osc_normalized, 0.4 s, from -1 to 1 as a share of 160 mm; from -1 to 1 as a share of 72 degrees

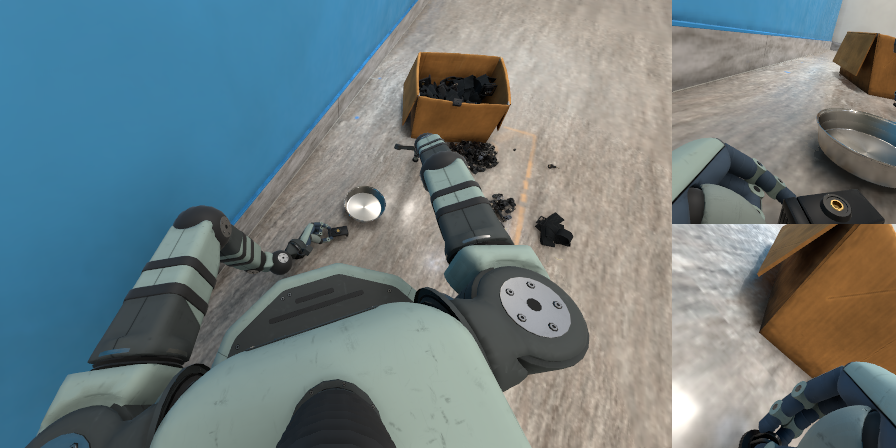R 639 -524 38, 7 -7 -100, 71 -70 10, 4, tips 13 32 104, 20 49 105, 5 48 105, -9 35 48. L 424 -91 24, -9 -87 -49, -100 10 0, 15, tips 12 -20 104, 12 -58 105, 5 -38 53, -9 -36 47. Head -17 63. Camera 113 -19 724, 43 -13 -89, -30 -96 0

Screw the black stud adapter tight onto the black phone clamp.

[-0.048, 0.028, 0.153, 0.011, 0.009, 0.185, 1.00, 0.000, 0.000, 0.000, 0.000, 0.000, 0.000, 0.000, 0.000, 0.000, 0.000, 0.000, 0.000, 0.000, 0.000, 0.000, 0.000, 0.000, 0.000, 1.00, 0.000, 0.000, 0.000, 0.000, 0.000, 0.000, 0.000, 0.000, 0.000, 0.000, 0.000, 0.000, 0.000, 0.000]
